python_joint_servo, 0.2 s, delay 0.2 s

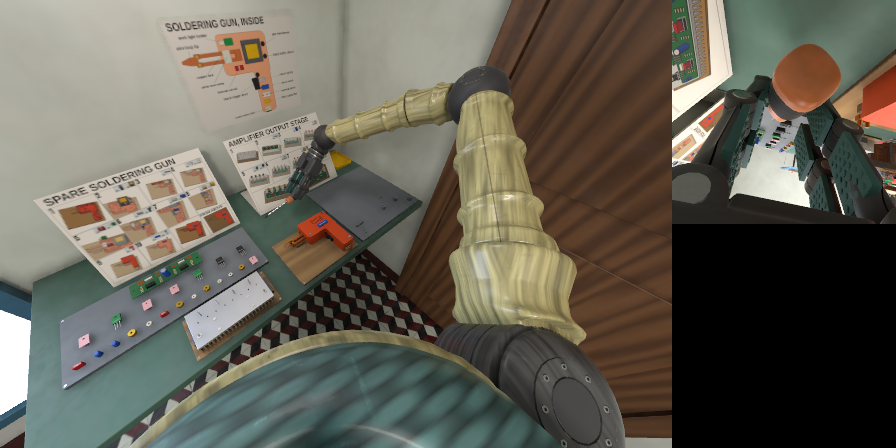R joints 113 41 43 84 -16 -60 -100, 805 -198 905, -18 67 -72, -97 -25 1, 32. Torso joints 606. Base. Head -27 47. Camera 124 -36 1454, 61 -30 -73, -45 -89 0
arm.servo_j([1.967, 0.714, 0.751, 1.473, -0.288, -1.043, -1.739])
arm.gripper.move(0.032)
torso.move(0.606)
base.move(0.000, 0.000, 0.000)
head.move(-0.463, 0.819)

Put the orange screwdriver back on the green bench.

arm.servo_j([1.875, 0.692, 0.751, 1.431, -0.266, -1.015, -1.829])
arm.gripper.move(0.000)
head.move(-0.460, 0.818)
